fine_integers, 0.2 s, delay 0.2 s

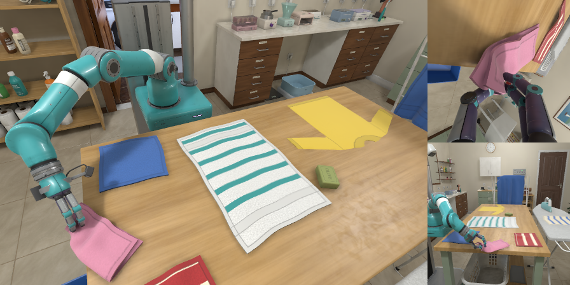R 566 -359 30, 69 16 -71, 60 42 68, 1, tips 0 -6 122, 10 12 122, -10 6 124. Camera 937 -197 542, -66 35 -67, 43 90 5
56642,-35934,2980,12576,21427,7092,52,0,-588,12247,967,1225,12244,-967,583,12399

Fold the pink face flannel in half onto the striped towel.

57550,-32829,9921,11839,23470,4607,0,0,1172,11250,967,225,11830,-967,-931,11672
